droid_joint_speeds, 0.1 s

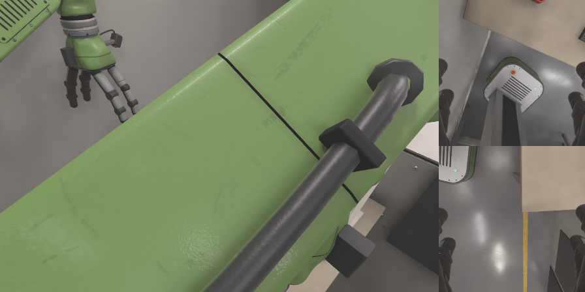R joints -14 -18 91 43 124 147 120, 488 -85 1069, 4 7 -100, 96 27 6, 126, tips 18 -74 147, 18 74 147, -18 74 147, -18 -74 147. L joints 34 -41 92 69 110 162 -157, 366 378 1068, 7 -1 -100, 62 -79 5, 126, tips 18 74 147, 18 -74 147, -18 -74 147, -18 74 147. Torso joints 811. Base. Camera 359 -178 1338, 40 71 -58, 90 -43 8

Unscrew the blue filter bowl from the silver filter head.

[0.01, 0.02, -0.01, -0.01, 0.01, -0.01, 0.00, 0.00, 0.000, 0.000, 0.000, 0.000, 0.000, 0.000, 0.000, 0.000, 0.000, 0.000, 0.000, 0.000, -0.02, 0.01, 0.00, -0.01, -0.01, 0.00, 0.01, 0.00, 0.000, 0.000, 0.000, 0.000, 0.000, 0.000, 0.000, 0.000, 0.000, 0.000, 0.000, 0.000, 0.000, 0.000, 0.000, 0.00]
